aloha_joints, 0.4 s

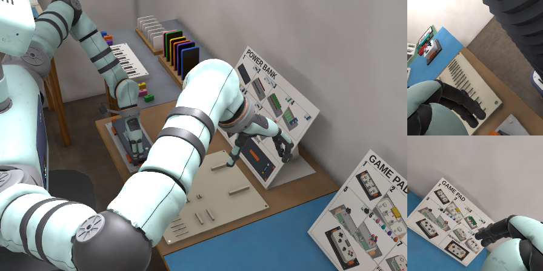R joints 112 80 -77 110 -120 95 -151, 478 -222 489, 0 0 -100, 100 0 0, 81, tips 13 -10 103, 18 89 104, 3 89 105. L joints 62 89 -110 110 -35 25 67, 300 337 57, 0 0 -100, -21 98 0, 24, tips 12 -21 104, 20 -58 105, 6 -58 105. Torso joints 315. Base. Camera 217 -818 1064, 20 75 -63, 97 -24 2
[1.082, 1.547, -1.923, 1.920, -0.615, 0.434, 1.167, 0.30, 0.012, -0.021, 0.104, 0.020, -0.058, 0.105, 0.006, -0.058, 0.105, 1.951, 1.393, -1.344, 1.924, -2.087, 1.653, -2.642, 1.00, 0.013, -0.010, 0.103, 0.018, 0.089, 0.104, 0.003, 0.089, 0.105, 0.315, 0.000, 0.000, 0.000]

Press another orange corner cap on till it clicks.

[1.109, 1.470, -1.883, 1.758, -0.607, 0.558, 1.146, 0.14, 0.012, -0.029, 0.105, 0.020, -0.052, 0.105, 0.005, -0.051, 0.105, 1.951, 1.392, -1.344, 1.923, -2.087, 1.653, -2.642, 1.00, 0.013, -0.010, 0.103, 0.018, 0.089, 0.104, 0.003, 0.089, 0.105, 0.315, 0.000, 0.000, 0.000]
